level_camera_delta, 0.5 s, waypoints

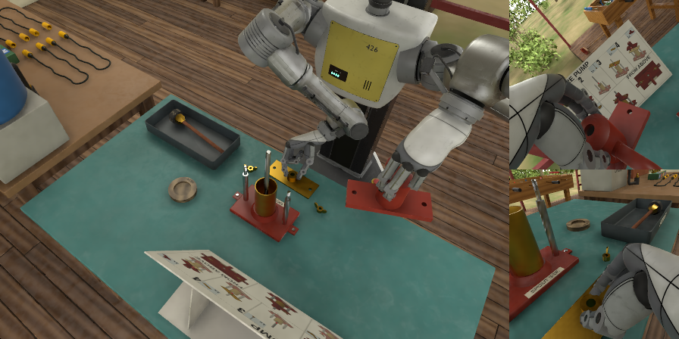R 124 853 646, -19 79 -58, -95 -1 31, 10, tips 16 33 134, 16 70 135, 7 47 72, -11 44 64. L 266 522 382, 0 100 0, 72 0 69, 43, tips 14 -21 134, 26 -80 136, 7 -80 136, -11 -47 60. Base. Camera 878, 1 79 61, 100 -1 0

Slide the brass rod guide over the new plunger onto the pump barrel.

R500423500500500500490t503534486i507466485m500501496r500502497 L500496501500500500485t506464488i496520495m500516495r500501500 B500500500
